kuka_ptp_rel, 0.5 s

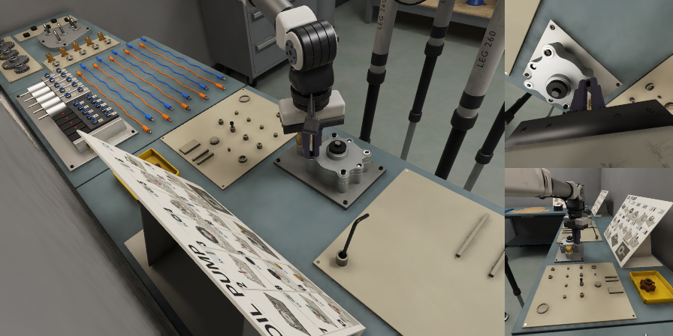R joints 43 100 -93 124 -83 82 15, 617 129 65, -1 -1 -100, 91 -41 -1, 8. Torso joints 583. Base. Camera 923 521 527, -28 -65 -71, -85 51 -13

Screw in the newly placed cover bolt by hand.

PTP_REL {A1 0.31, A2 0.87, A3 -1.01, A4 0.47, A5 -0.02, A6 -1.83, A7 23.18}
GRIP(5.7)
SET_torso({t1 2.6})
